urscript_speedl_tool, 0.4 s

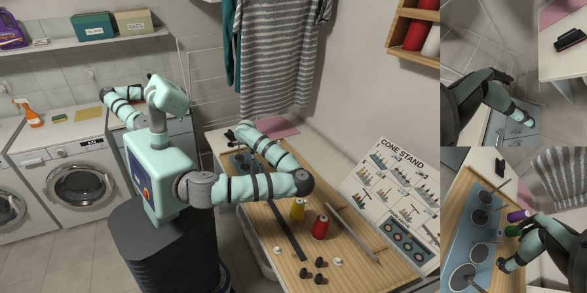R 122 698 839, 21 96 -16, 28 10 95, 45, tips 13 0 101, 12 78 102, 5 36 63. L -244 702 1247, 0 100 0, -54 0 -84, 81, tips 13 10 103, 18 -89 104, 3 -90 105. Base. Camera 861, -3 60 80, 100 6 0

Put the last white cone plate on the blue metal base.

speedl(in_tool([-0.001, 0.011, 0.034, 0.00, 0.25, -0.41]), a=5) # right
rq_move(112) # right
set_thumb([0.002, 0.001, -0.001]) # right
set_index([0.000, 0.000, 0.000]) # right
set_middle([0.000, 0.000, 0.000]) # right
speedl(in_tool([0.000, 0.000, 0.000, 0.00, 0.00, 0.00]), a=5) # left
rq_move(0) # left
set_thumb([0.000, 0.000, 0.000]) # left
set_index([0.000, 0.000, 0.000]) # left
set_middle([0.000, 0.000, 0.000]) # left
set_base([0.000, 0.000, 0.000])
